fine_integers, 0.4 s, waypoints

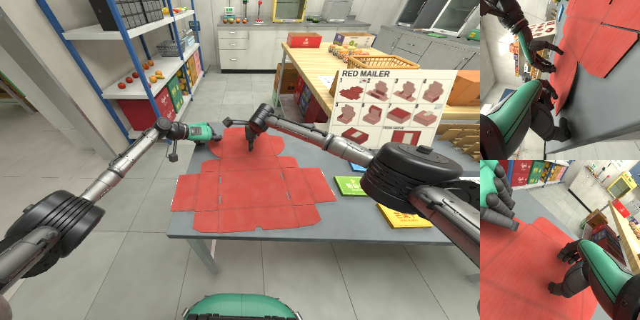R 692 -22 19, 4 1 -100, 99 9 4, 56, tips 15 12 124, 21 82 125, 4 82 125, -12 83 122, -28 85 110. L 706 150 7, 56 -13 -82, -9 97 -21, 27, tips 17 -18 106, 16 -76 107, 7 -43 74, -10 -41 66, -22 -39 59. Base. Head 2 36. Camera 164 2 463, 69 2 -72, 3 -100 -1
69235,-2203,1864,20986,23056,521,5551,1495,1152,12435,2096,8206,12531,423,8201,12499,-1235,8297,12166,-2784,8470,10954,70637,14974,694,-1960,25396,-2405,2718,1659,-1772,10628,1639,-7646,10739,664,-4334,7384,-1024,-4053,6560,-2175,-3927,5933,0,0,0,281,6240

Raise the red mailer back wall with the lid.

69221,-2228,404,20948,22913,598,5536,1901,1230,12509,2093,8245,12518,417,8236,12494,-1238,8280,12165,-2792,8472,10953,70965,12731,437,-1964,25420,-2411,2763,1647,-1755,10605,1634,-7656,10738,665,-4327,7334,-1026,-4058,6516,-2162,-3906,5957,2,-3,1,285,6240
